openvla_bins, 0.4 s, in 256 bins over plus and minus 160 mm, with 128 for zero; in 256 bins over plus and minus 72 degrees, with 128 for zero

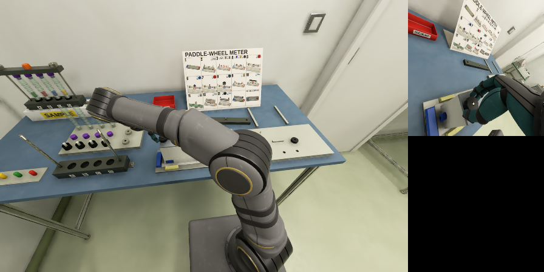R -144 4 529, -1 68 73, 78 -46 43, 26, tips 13 18 104, 20 57 106, 6 57 106. Base. Head -7 47. Camera 530, 0 -68 -73

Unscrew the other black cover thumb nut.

128 129 129 128 72 67 25 129 143 124 127 121 126 128 119 125 128 128 128 128 128
